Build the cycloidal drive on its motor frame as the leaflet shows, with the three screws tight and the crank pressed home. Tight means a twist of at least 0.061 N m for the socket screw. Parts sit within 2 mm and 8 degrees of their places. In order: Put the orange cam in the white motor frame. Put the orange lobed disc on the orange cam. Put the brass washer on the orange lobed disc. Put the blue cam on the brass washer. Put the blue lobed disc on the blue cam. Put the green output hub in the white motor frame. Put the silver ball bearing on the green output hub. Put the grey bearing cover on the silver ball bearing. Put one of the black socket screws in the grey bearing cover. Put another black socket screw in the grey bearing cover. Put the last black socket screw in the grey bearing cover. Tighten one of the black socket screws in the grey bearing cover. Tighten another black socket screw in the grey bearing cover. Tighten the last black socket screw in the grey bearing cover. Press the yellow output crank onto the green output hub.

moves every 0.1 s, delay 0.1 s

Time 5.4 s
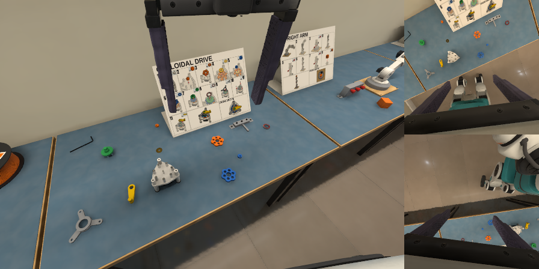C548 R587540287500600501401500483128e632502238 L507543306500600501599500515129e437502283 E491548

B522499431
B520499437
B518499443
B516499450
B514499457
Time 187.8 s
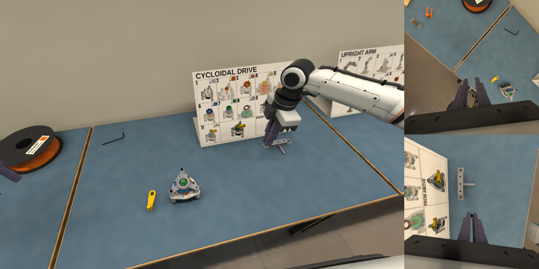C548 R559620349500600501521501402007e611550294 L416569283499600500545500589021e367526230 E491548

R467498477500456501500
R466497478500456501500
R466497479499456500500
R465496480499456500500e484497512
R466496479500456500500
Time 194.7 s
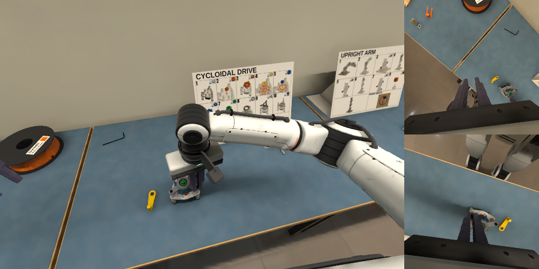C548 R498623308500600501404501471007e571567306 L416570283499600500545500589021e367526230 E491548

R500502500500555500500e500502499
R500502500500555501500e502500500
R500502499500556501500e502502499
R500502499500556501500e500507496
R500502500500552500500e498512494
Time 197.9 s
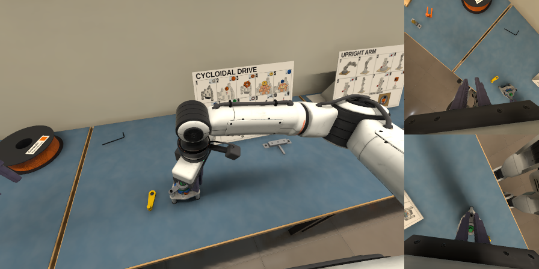C548 R498621308500600501472501404013e572555310 L416569283499600500545500589021e367526230 E491548

R500500500500441500500e500489503
R500500500500441500500e500488503
R500500500500441500500
R500500500500441500500
R499500500500441500500
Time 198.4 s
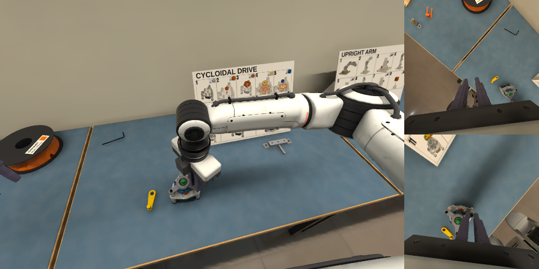C548 R497621308499600500574500433013e572550311 L416569283499600500545500589021e367526230 E491548

R500500500500441500500
R500500500500441500500e500491501
R500500500500441500500e500490501
R500501500500441500500
R500502500500441500500
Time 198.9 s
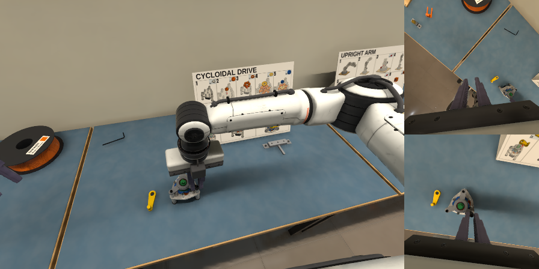C548 R497622308500600499593500536013e572547312 L416570283499600500545500589021e367526230 E491548

R500502501500441500500
R500503501500443500500
R500503500500461500500
hold
R500500500500497500500
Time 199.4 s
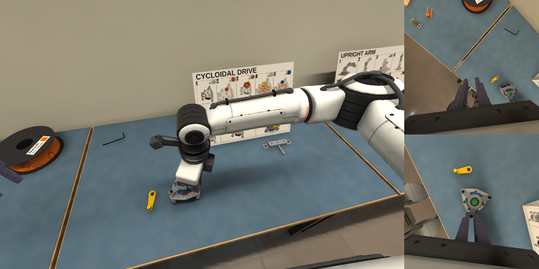C548 R497623307501600500521500598013e571545312 L416570283499600500545500589021e367526230 E491548

R500500500
hold
hold
R500500500500501500495
hold
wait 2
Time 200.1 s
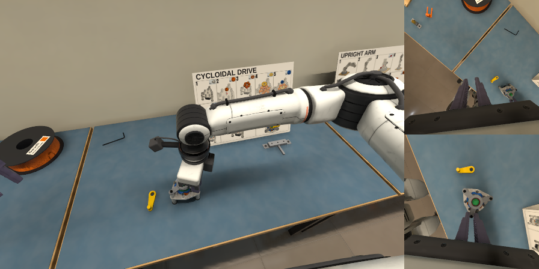C548 R497623307501600500519500598013e571545312 L416570283499600500545500589021e367526230 E491548

hold
R500501500500500500497
hold
hold
hold
hold
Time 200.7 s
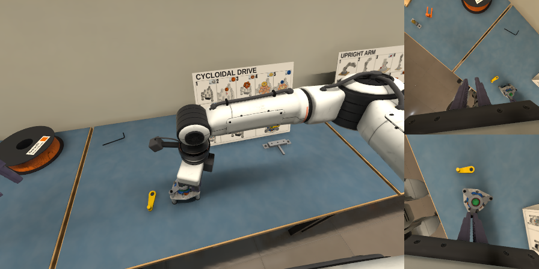C548 R497623307501600500519500598007e571545312 L416570283499600500545500589021e367526230 E491548

R500501500500508500500
R500501500500529500500e501501500
R500501500500547500500e501503500
R500501500500554500500e502506499
R500501500500555501500e502506499
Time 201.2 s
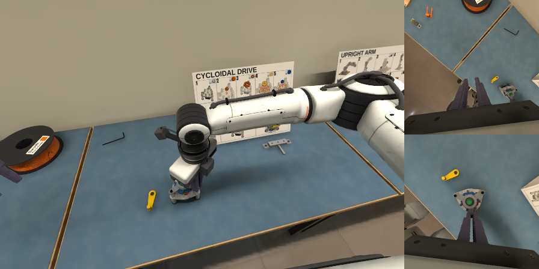C548 R497622308501600500563500578007e571545312 L416570283499600500545500589021e367526230 E491548

R500501499500555500500
R500501499500555500500
R500501499500554500500
R500500499500554501500
R500500499499554501500
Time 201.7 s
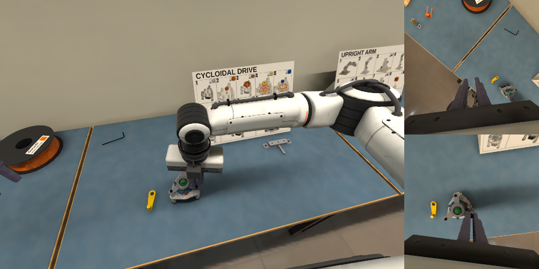C548 R497622308500600500599500487007e572549311 L416569283499600500545500589021e367526230 E491548

R500500499499555500500e501506498
R500500500500555500500e499505499
R499500500500554500500e500507499
R499501499500554500500e500509498
R499501499500555500500e500508497
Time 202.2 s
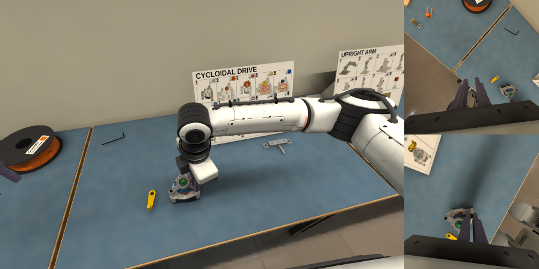C548 R498622308499600500540500408007e572552310 L416569283499600500545500589021e367526230 E491548

R499501500500555501500e500509497
R499501500500554501500e500510498
R499501500500554500500e500511497
R499501500499554500500e499510497
R498501500500555501500
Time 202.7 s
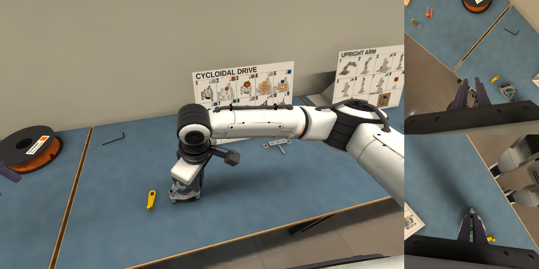C548 R498623307500600501442501418007e572558309 L416570283499600500545500589021e367526230 E491548

R498501500500555501500
R498501500500554501500
R498501500500554500500
R498501500500555500500
R499501500500555501500e499510495
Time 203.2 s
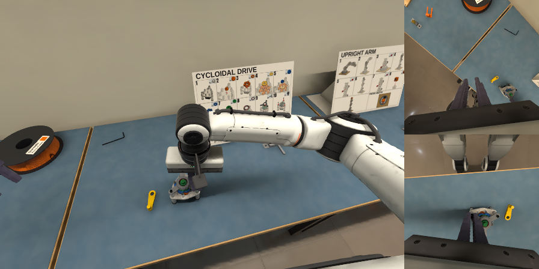C548 R498623307501600501400501507007e572564307 L416569283499600500545500589021e367526230 E491548

R499501500500554501500e500510495
R499501500500554501500e499512495
R499501501500554501500
R499501501500546500500
R500501500500525500500
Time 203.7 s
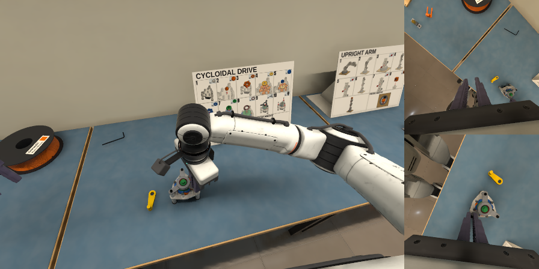C548 R497623307501600500453500588007e571570304 L416569283499600500545500589021e367526230 E491548

hold
R500501500500501501500
hold
hold
R500501500500499500506
hold
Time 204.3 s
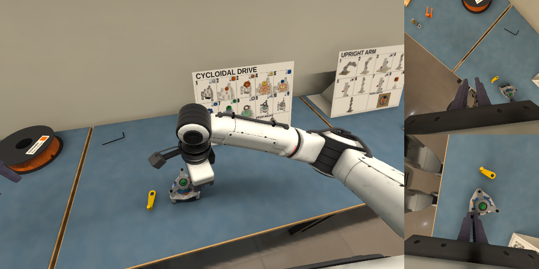C548 R497623307500600500466500594007e570572303 L416569283499600500545500589021e367526230 E491548

hold
hold
R500500501500491500500
R500500501500468500500
R500499500500449500500
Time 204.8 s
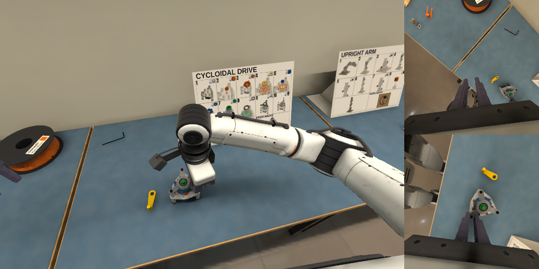C548 R497623307500600500461500592013e571572303 L416569283499600500545500589021e367526230 E491548

R500497500500443500500e503482508
R501496500500442500500
R501496500500441500500
R500498499500441500500
R500499500500441500500
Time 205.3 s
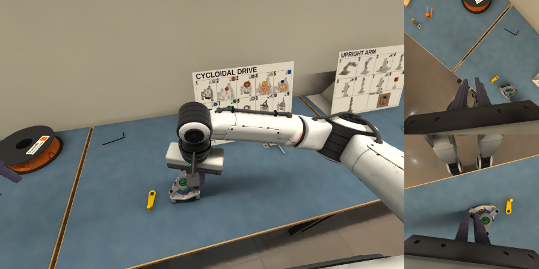C548 R498622307500600501400500502013e572564307 L416570283499600500545500589021e367526230 E491548

R500500500500441500500
R500500501500441500500e501486505
R500500500500441500500
R500500500500442500500
R500500500500442500500
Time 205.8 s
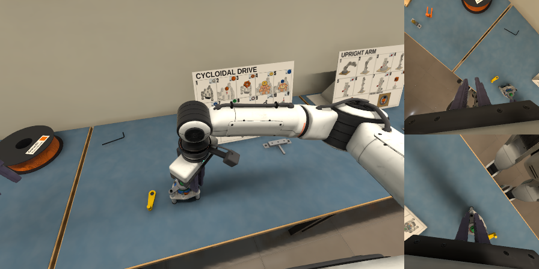C548 R498621308499600501444500417013e573557309 L416569283499600500545500589021e367526230 E491548

R500500501500441500500
R499499501500441500500
R499500500500441500500e499488503
R500500500501441500500
R500500499501441500500
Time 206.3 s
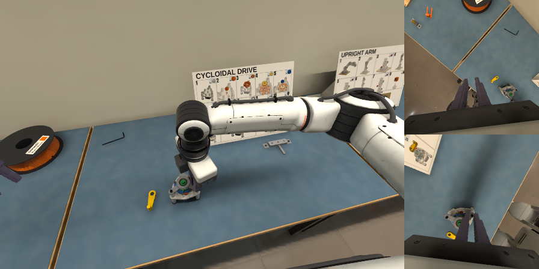C548 R497621308499600499558500419013e572553310 L416569283499600500545500589021e367526230 E491548

R500499499500441500500
R500499500500442500500
R500500500500442500500
R501501500500441500500
R500500501500441500500e500491501
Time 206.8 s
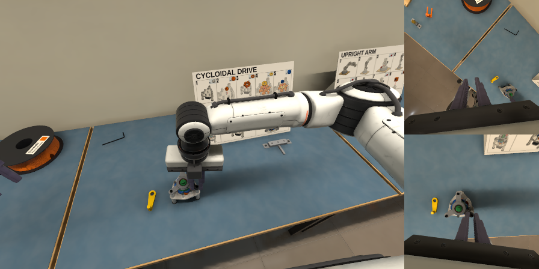C548 R497621308500600500600500504013e572549311 L416570283499600500545500589021e367526230 E491548

R500501501500441500500e500491501
R500502500500441500500e500493501
R500504500500442500500e500496501
R500504500500451500500e500496501
R500502500500473500500
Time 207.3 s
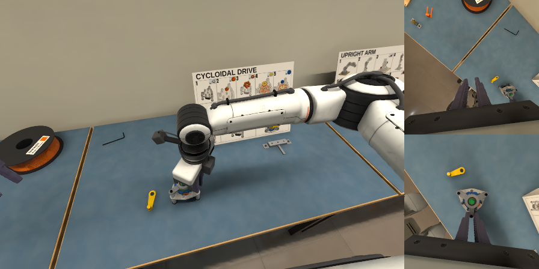C548 R497623307501600500541500591013e572545312 L416570283499600500545500589021e367526230 E491548

hold
R500500500499499500500
R500500500
hold
hold
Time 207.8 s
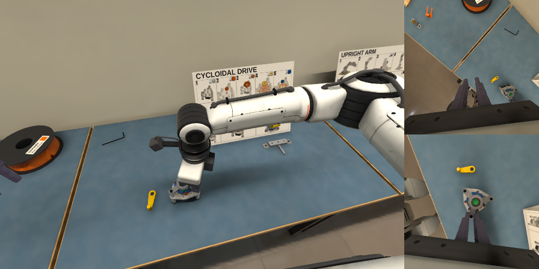C548 R497623307501600499518501598013e572544312 L416569283499600500545500589021e367526230 E491548

R500499499500500500495
hold
R500499499501500500495
R500500499500504500497
R500500499500523500500
R500500500500543500500
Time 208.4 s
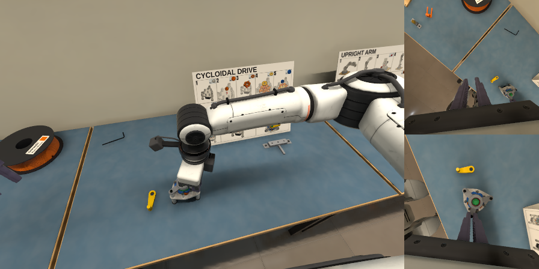C548 R497623307501600500520500598008e572544312 L416569283499600500545500589021e367526230 E491548

R500501500500553500500
R500501500500555500500
R499501500500555500500
R499501500500555501500e501505499
R499501500500554501500
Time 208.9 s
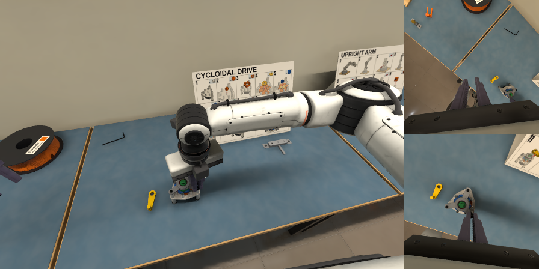C548 R497623307501600500591500543007e572548311 L416569283499600500545500589021e367526230 E491548

R500501500500554500500
R500501500500555500500
R499501500500555500500
R499501500500554501500
R499501499500554501500e501507498
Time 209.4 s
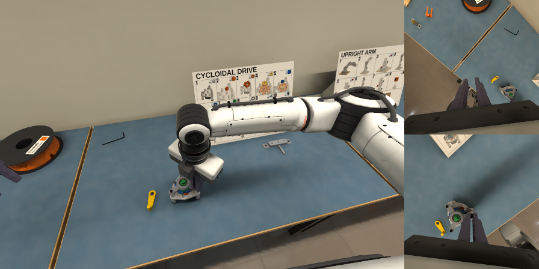C548 R497623308500600500577500436007e572552311 L416569283499600500545500589021e367526230 E491548

R499501499500555500500e500506498
R499501499500555500500e499508498
R499501499500554500500
R499501499500554501500
R499501500499555501500
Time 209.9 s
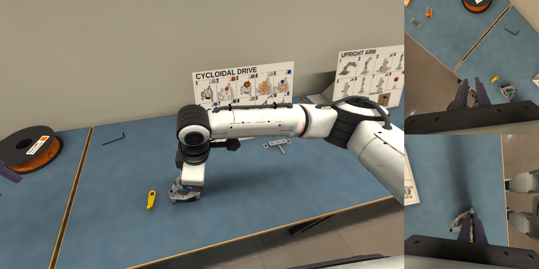C548 R498623308500600501496501400007e572556309 L416570283499600500545500589021e367526230 E491548

R499501500499555501500
R499501500500554500500
R499501500500554500500e499509497
R499501500500555500500e500509497
R499501500500555501500e499511496
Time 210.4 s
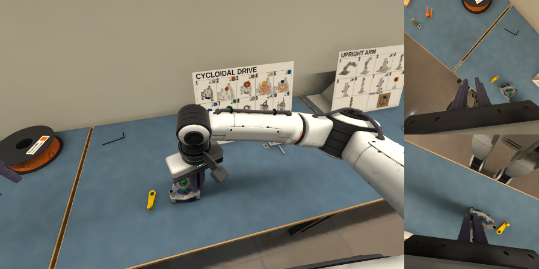C548 R498623307500600501408501461007e572562308 L416570283499600500545500589021e367526230 E491548

R499501500500554501500e499512495
R499501500500554501500
R499501500500555500500e499510495
R499501500500555500500e500502499
R499501500500554501500e500503499
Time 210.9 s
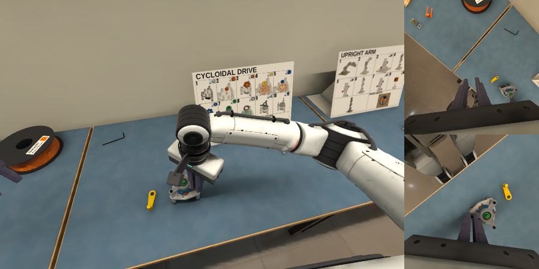C548 R497623306501600501419501559007e571568305 L416570283499600500545500589021e367526230 E491548

R499501500500551501500e499508497
R499501500500532500500
R499501500500511500500
hold
hold
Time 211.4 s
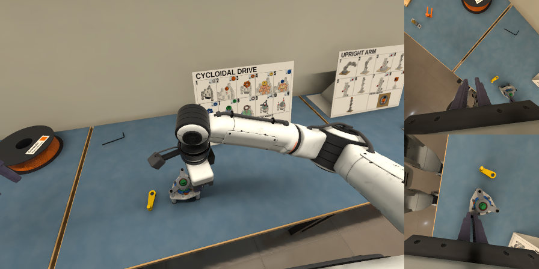C548 R497623307501600500467500594007e571570304 L416569283499600500545500589021e367526230 E491548

hold
hold
R499501500500499501507
hold
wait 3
R500500500500500500500
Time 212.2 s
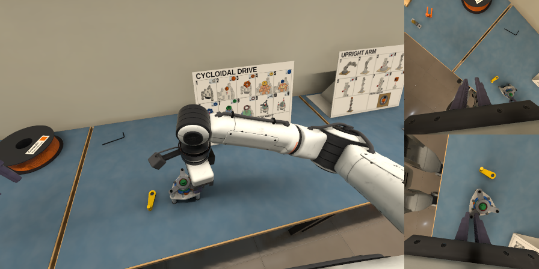C548 R497623307501600500466500594014e571570304 L416569283499600500545500589021e367526230 E491548

R500500500500487500500
R500500499500463500500
R501498500500447500500
R500497500500442500500
R500497500500441500500e501483507
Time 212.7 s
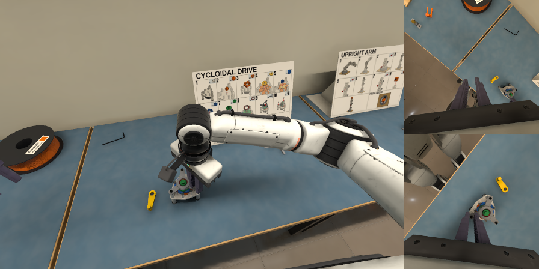C548 R497622306500600500420500560014e572567306 L416569283499600500545500589021e367526230 E491548

R501497500500441500500e502483506
R501497501500441500500e501485505
R500499500500441500500
R500500500500441500500
R500500500500441500500
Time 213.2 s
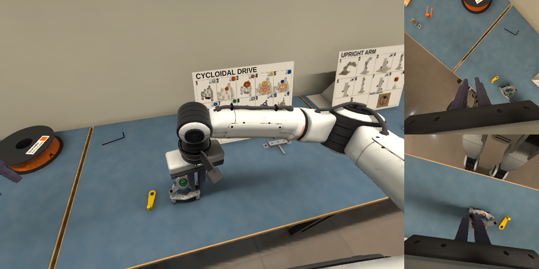C548 R498622307499600501411500455014e572559308 L416570283499600500545500589021e367526230 E491548

R500500501500441500500
R500500500500441500500
R500500500501441500500e499487503
R500500500501441500500
R500500500500441500500
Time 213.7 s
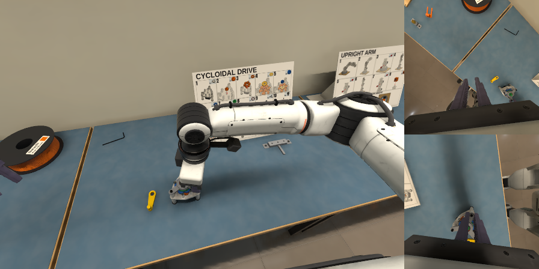C548 R498622307499600500490500401014e572554310 L416570283499600500545500589021e367526230 E491548

R500500499500441500500
R500500500500441500500
R500499500500441500500
R500499500500441500500
R500500500500441500500e499490502
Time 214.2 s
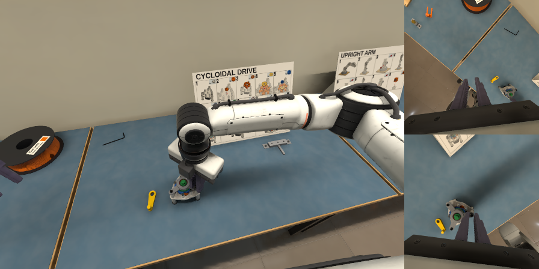C548 R497622307499600499590500456014e572550311 L416570283499600500545500589021e367526230 E491548

R500500500500441500500e499490502
R500500500500441500500e499492502
R500500500500441500500e500493501
R499501501500441500500e500494501
R499503501500441500500e500495501
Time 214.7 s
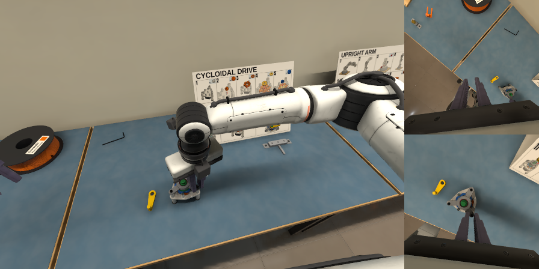C548 R497622307501600499579500561014e572546312 L416570283499600500545500589021e367526230 E491548

R500504500500441500500e500498500
R500503500500454500500e501497500
R501502499500478500500
hold
hold
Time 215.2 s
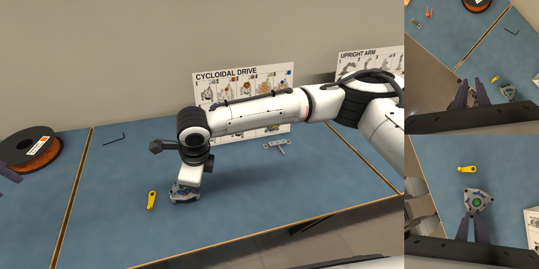C548 R497624307501600500516500599014e571544312 L416570283499600500545500589021e367526230 E491548

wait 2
R500500501500500500495
hold
R500500501500500500495
R500500500500500500497
hold
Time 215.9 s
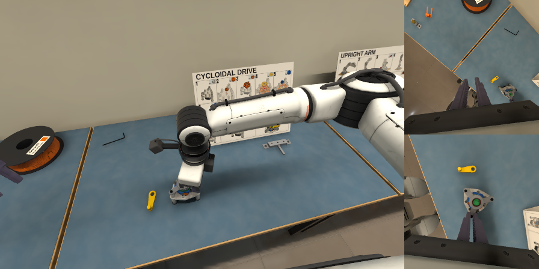C548 R497624307501600500516500599008e571544312 L416570283499600500545500589021e367526230 E491548

hold
hold
R500500500500500500497
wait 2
R500500500500512500500
R500500501500534500500
R500500501500549500500
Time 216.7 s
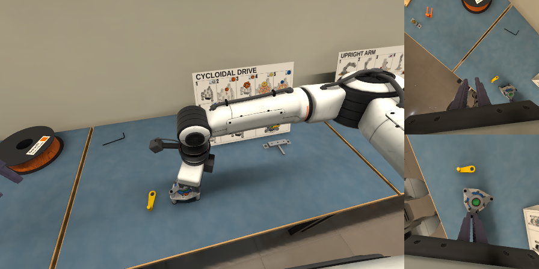C548 R497624307501600500523500597007e571544312 L416570283499600500545500589021e367526230 E491548

R500500501500554501500
R500500501500555501500e502504499
R500500501500555500500e501503500
R500500501500555500500e500504500
R500500501500554500500
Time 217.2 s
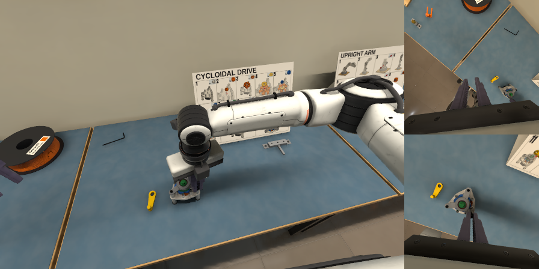C548 R497623308500600499594501535007e572547312 L416570283499600500545500589021e367526230 E491548

R501500501500554500500
R501500501500555500500
R501500500500555500500
R500500500500555500500
R500500500500554500500
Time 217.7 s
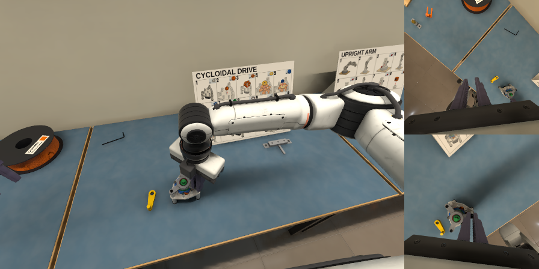C548 R498623308499600499584500446007e573551311 L416569283499600500545500589021e367526230 E491548

R500500500500554500500e499506498
R500500500500555500500e499505498
R500500499500555500500e499507498
R500500499500554500500
R500500499499554500500
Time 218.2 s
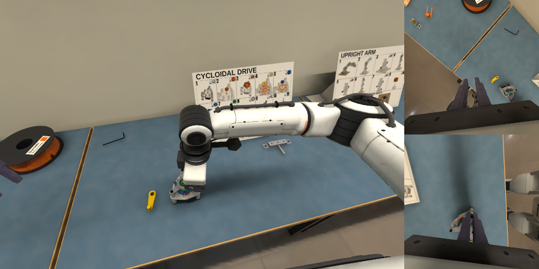C548 R498623308499600501487501401007e573555310 L416570283499600500545500589021e367526230 E491548

R499500499499555500500
R499500499500555500500
R499500499500554500500e500509497
R499500499500554501500e500508497
R499500500500555500500e499510497
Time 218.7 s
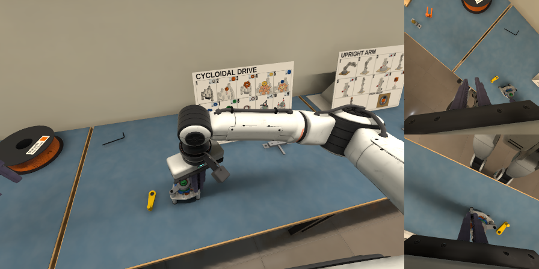C548 R498623307500600501409501460007e573561308 L416570283499600500545500589021e367526230 E491548

R499501500499555500500e498512496
R499501500500554501500e499512495
R499501500500554501500e499512494
R499501500500555501500e498513494
R499501500500555500500e497514494
